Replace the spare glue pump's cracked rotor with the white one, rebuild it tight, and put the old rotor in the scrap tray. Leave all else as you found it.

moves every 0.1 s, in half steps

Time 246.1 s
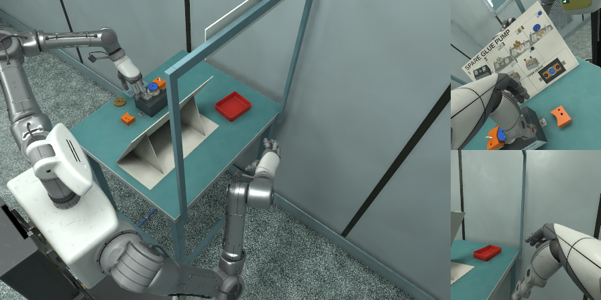C554 R543764443479570568561455565104t509490633i525612635m507613635r489613631e516810341 L417771520500600501421500561057t513486634i526413635m507413635r489457571e329701493

L446554436
L464576457
L484586480e505510507
L495572493e519506515
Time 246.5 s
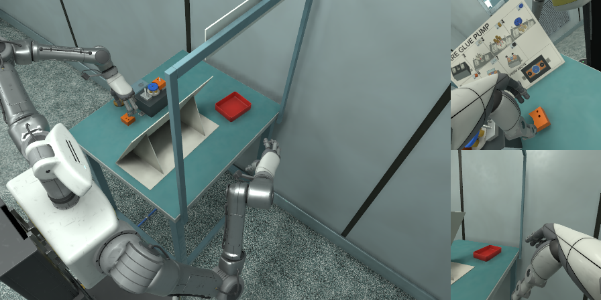C554 R543764443479570568561455565104t509490633i525612635m507613635r489613631e516810341 L410787513500600500421500562057t513486634i526413635m507413635r489457571e323703490

L500534496
hold
L497496496
L499498497
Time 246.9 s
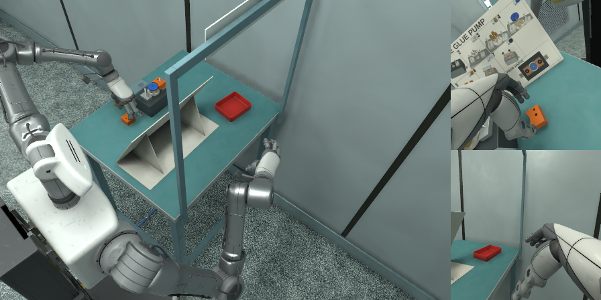C554 R543764443479570568561455565104t509490633i525612635m507613635r489613631e516810341 L410789512500600500421500562057t513486634i526413635m507413635r489457571e324704491

hold
hold
hold
hold
L499524497500502500500
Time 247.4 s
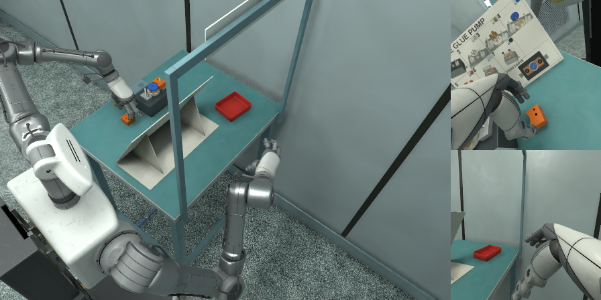C554 R543764443479570568561455565104t509490633i525612635m507613635r489613631e516810341 L410790512500600500421500562057t513486634i526413635m507413635r489457571e324704491

L499548497
L501548498
L501532498
L499514497503500499500
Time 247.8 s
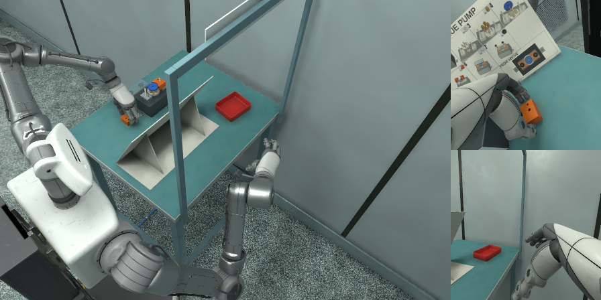C554 R543764443479570568561455565104t509490633i525612635m507613635r489613631e516810341 L410798513500600499422500562057t513486634i526413635m507413635r489457571e327706494

hold
hold
hold
hold
Lt501496500i500504500m500503500
